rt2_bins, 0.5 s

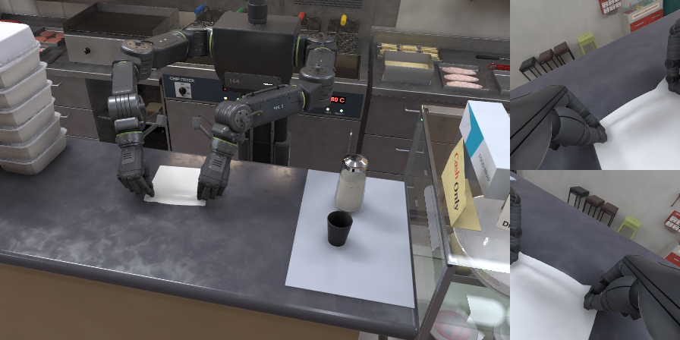R 728 -115 1222, -6 31 -95, 100 8 -3, 0, tips 13 38 105, 16 45 106, 6 37 59, -9 34 52, -17 33 48. L 718 6 1223, 0 -31 -95, -100 -8 3, 0, tips 12 -34 106, 14 -41 105, 5 -37 58, -8 -34 52, -17 -33 47. Camera 1473 297 1900, -78 -17 -60, -21 98 1

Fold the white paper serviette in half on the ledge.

0 127 128 134 127 122 128 255 128 128 128 128 128 128 128 128 125 128 129 125 128 129 125 129 128 134 128 125 128 255 128 128 128 128 128 128 128 128 125 128 128 126 128 127 125
